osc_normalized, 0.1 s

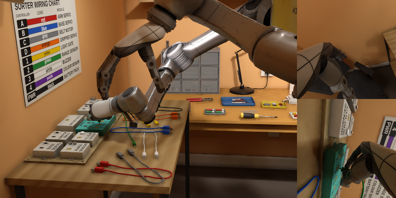R 682 -412 61, 5 -87 -50, 100 5 2, 0, tips 18 39 121, 19 61 123, 7 49 67, -11 47 60. L 638 219 338, 0 0 -100, -100 0 0, 104, tips 9 10 133, 25 -112 135, 6 -113 135, -11 -113 131. Base. Camera 757 989 545, -19 -94 -28, -98 21 -4

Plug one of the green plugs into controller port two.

[0.002, 0.003, -0.019, -0.008, 0.006, 0.000, 1.00, -0.004, 0.010, -0.004, 0.003, -0.008, -0.003, 0.000, 0.000, 0.000, 0.000, 0.000, 0.000, 0.000, 0.000, 0.000, 0.000, 0.000, 0.000, -1.00, 0.000, 0.000, 0.000, 0.000, 0.000, 0.000, 0.000, 0.000, 0.000, 0.000, 0.000, 0.000, 0.000, 0.000, 0.000]
